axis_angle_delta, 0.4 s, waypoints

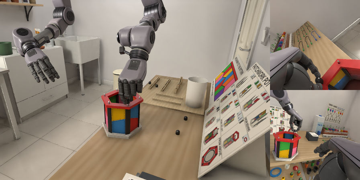R 349 12 182, -16 43 -89, 63 73 24, 96, tips 15 -12 123, 26 105 124, 5 106 125, -16 106 122, -40 102 103. L 373 367 160, 0 3 -100, -100 0 0, 4, tips 15 -33 124, 21 -58 125, 5 -45 64, -12 -42 57, -28 -39 52. Base. Camera 865 594 426, -85 -35 -39, -39 92 2

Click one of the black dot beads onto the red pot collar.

right position: 0.0 0.0 0.0; thumb: 0.0 0.0 0.0; index: 0.0 0.0 0.0; middle: 0.0 0.0 0.0; ring: 0.0 0.0 0.0
left position: -0.1 0.1 0.0; rotation: -1.00 -0.09 -0.03 0.1; gripper: 0.0; thumb: 0.1 -0.7 -0.2; index: -0.1 0.6 -0.2; middle: 0.0 0.0 0.0; ring: 0.0 0.1 0.1; little: 0.0 0.0 0.0
base: 0.0 0.0 0.0
